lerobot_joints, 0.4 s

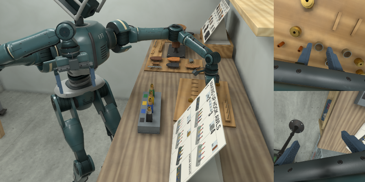R joints 114 50 -85 107 -75 104 -106, 428 -217 1115, 14 0 -99, 26 97 4, 110. L joints 91 66 -104 73 94 -78 50, 486 491 858, 0 0 -100, -69 72 0, 38. Torso joints 358. Base. Camera 1252 -540 1565, -71 51 -48, 59 80 -2
{"right_j1.pos": 114.2, "right_j2.pos": 50.4, "right_j3.pos": -84.8, "right_j4.pos": 106.8, "right_j5.pos": -74.8, "right_j6.pos": 103.7, "right_j7.pos": -106.2, "right_grip.pos": 100, "left_j1.pos": 90.6, "left_j2.pos": 66.2, "left_j3.pos": -103.6, "left_j4.pos": 73.1, "left_j5.pos": 94.2, "left_j6.pos": -77.7, "left_j7.pos": 50.3, "left_grip.pos": 35, "t1.pos": 357.9, "forward.pos": 0.0, "left.pos": 0.0, "turn_left.pos": 0.0}

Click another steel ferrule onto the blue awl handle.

{"right_j1.pos": 114.2, "right_j2.pos": 50.4, "right_j3.pos": -84.8, "right_j4.pos": 106.8, "right_j5.pos": -74.8, "right_j6.pos": 103.7, "right_j7.pos": -106.2, "right_grip.pos": 100, "left_j1.pos": 89.2, "left_j2.pos": 65.9, "left_j3.pos": -103.7, "left_j4.pos": 72.7, "left_j5.pos": 94.1, "left_j6.pos": -76.2, "left_j7.pos": 50.2, "left_grip.pos": 35, "t1.pos": 357.9, "forward.pos": -0.1, "left.pos": -0.3, "turn_left.pos": 0.0}
